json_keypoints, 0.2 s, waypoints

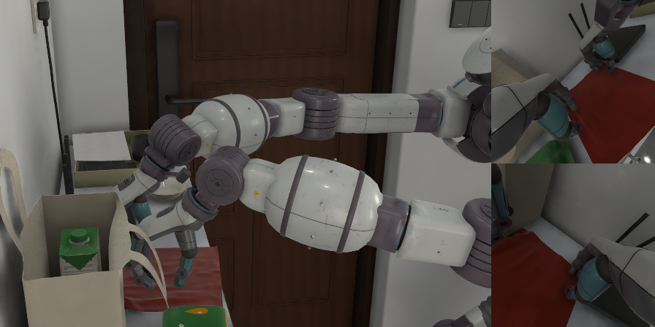R 1045 118 975, -1 1 -100, 100 7 -1, 30, tips 21 32 153, 30 82 154, 6 83 154. L 975 305 1012, -1 0 -100, -94 34 0, 30, tips 21 -33 153, 30 -83 154, 6 -83 154. Camera 1044 1404 1679, -18 -91 -37, -98 19 1
{"right": {"points": [1045.6, 117.3, 1095.5, 1020.0, 116.2, 975.6, 1069.5, 119.8, 975.3], "thumb": [21.0, 32.4, 153.2], "index": [29.8, 82.1, 154.5], "middle": [6.1, 82.9, 154.4]}, "left": {"points": [975.8, 305.1, 1132.0, 951.7, 313.1, 1012.1, 998.5, 296.0, 1011.9], "thumb": [21.3, -32.8, 153.1], "index": [30.1, -82.8, 154.4], "middle": [5.9, -83.1, 154.2]}}

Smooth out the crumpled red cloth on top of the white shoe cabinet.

{"right": {"points": [1056.9, 116.2, 1093.5, 1030.8, 114.0, 973.6, 1081.5, 119.5, 973.3], "thumb": [21.2, 32.3, 153.3], "index": [29.9, 83.8, 154.4], "middle": [6.1, 83.1, 154.5]}, "left": {"points": [976.4, 305.0, 1131.5, 952.1, 313.1, 1011.6, 999.2, 295.8, 1011.4], "thumb": [21.1, -33.0, 153.2], "index": [30.0, -83.0, 154.5], "middle": [6.0, -82.6, 154.4]}}
